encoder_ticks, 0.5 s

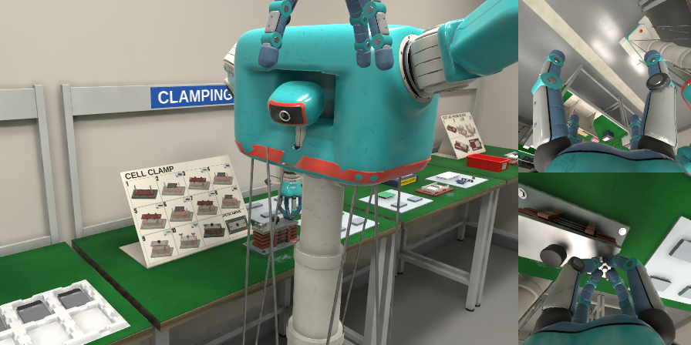R joints -53 63 -73 107 127 43 133, -258 -351 90, 0 0 -100, -90 44 0, 11, tips 0 -12 123, 12 0 124, 0 13 123, -12 0 123. L joints 88 73 -51 96 -73 115 -42, 426 336 616, 0 0 -100, 0 -100 0, 126, tips 0 73 123, 73 0 123, 0 -73 123, -73 0 123. Torso joints 681. Base. Camera 778 636 614, -65 -72 -25, -75 67 2
1446,2769,1214,3260,3491,2540,3567,11,0,-12,123,12,0,124,0,13,123,-12,0,123,3045,2880,1469,3140,1221,3357,1571,126,0,73,123,73,0,123,0,-73,123,-73,0,123,681,0,0,2048

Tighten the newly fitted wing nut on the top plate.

1428,2765,1237,3262,3493,2529,3633,0,0,-2,118,-4,-2,115,2,-1,115,1,-2,116,3045,2879,1469,3139,1220,3357,1570,126,0,73,123,73,0,123,0,-73,123,-73,0,123,681,0,0,2048
